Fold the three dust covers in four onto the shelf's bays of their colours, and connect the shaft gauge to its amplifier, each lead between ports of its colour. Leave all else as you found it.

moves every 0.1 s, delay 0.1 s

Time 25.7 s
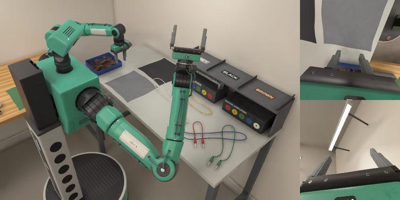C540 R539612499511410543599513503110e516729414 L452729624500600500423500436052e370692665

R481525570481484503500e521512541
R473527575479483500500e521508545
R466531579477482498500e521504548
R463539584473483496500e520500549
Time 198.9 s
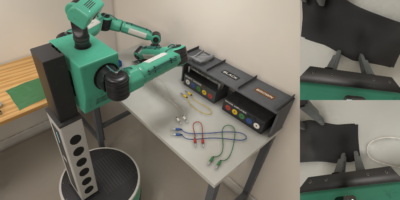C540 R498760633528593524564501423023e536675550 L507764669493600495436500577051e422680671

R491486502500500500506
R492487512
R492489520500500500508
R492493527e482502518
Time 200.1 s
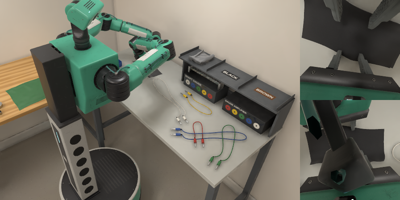C540 R490753654529593523563500423048e521675564 L506764669493600495436500577048e422679671

hold
hold
L499502498499500499503
hold
hold
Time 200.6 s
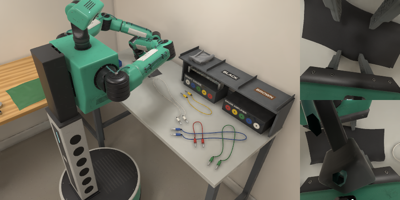C540 R490753654529593523563500423051e520675564 L506764669494600494436500577050e422679671

L500502498500500500497
hold
hold
R500500500500501500500 L499501498499502500500
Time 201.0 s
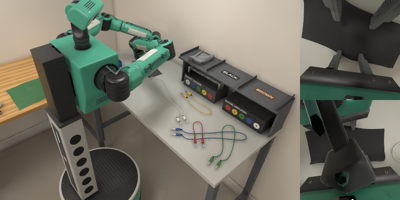C540 R490753654529593523563500423051e520675564 L506764669493600495436500577048e422679671

R499502501500502501500 L499500498499503500500
R497504503500505501500 L499498498499505500500
R496505504499507501500 L499496497499506500503
R496506504499507501500 L499494497500507499500
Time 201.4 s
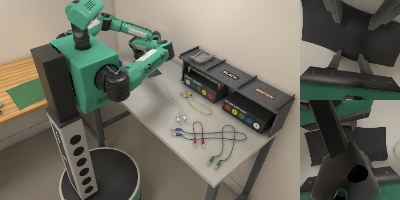C540 R489755655529593522559500420051e519677565 L506764669493600495440500580047e422679671

R496507504499506501500 L499493498500507499500
R496508502500504501500 L498495498
R495508500500503501500 L498499498500502500500
R496508499 L498501498
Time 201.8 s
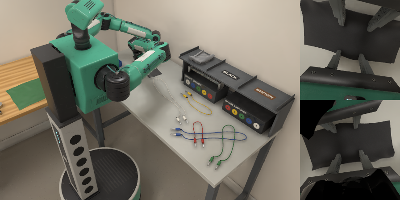C540 R487758657529594518553500415051e515680567 L506762669493600495447501585050e421679671

R496507498 L498503498
R496507498 L498504498
R496505497 L499504498
R497504497500500500497 L500503498
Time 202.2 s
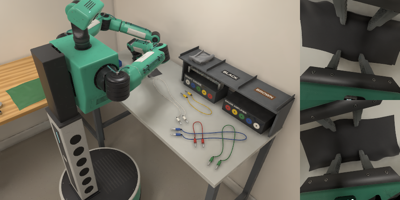C540 R486762657529594518552500415051e513683568 L505764668493600495447501585050e420680671

R498503498500500500496 L500503498500500500497
hold
R499503498500499500503
hold
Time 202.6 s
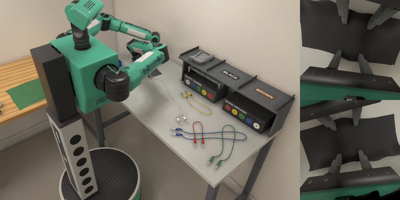C540 R485762657529594518552500415047e513683568 L505764668493600496447500585048e421680671

hold
hold
L500503499499501500503
Le504499498
L500503499499500500497
